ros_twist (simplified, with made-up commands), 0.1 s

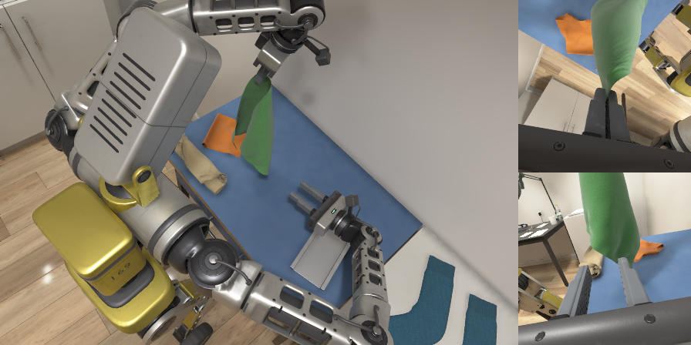R 380 -202 971, 0 99 -10, 100 0 1, 34. L 402 -4 1221, -8 30 -95, -97 -26 0, 2. Base. Camera -84 -361 1789, 45 28 -85, 67 -73 11

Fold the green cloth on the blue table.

right_twist: {linear: {x: 0.000, y: 0.000, z: 0.000}, angular: {x: 0.00, y: 0.00, z: 0.00}}
right_gripper: {position: 0.034}
left_twist: {linear: {x: 0.000, y: 0.000, z: 0.000}, angular: {x: 0.00, y: 0.00, z: 0.00}}
left_gripper: {position: 0.003}
cmd_vel: {linear: {x: 0.000, y: 0.000}, angular: {z: 0.00}}
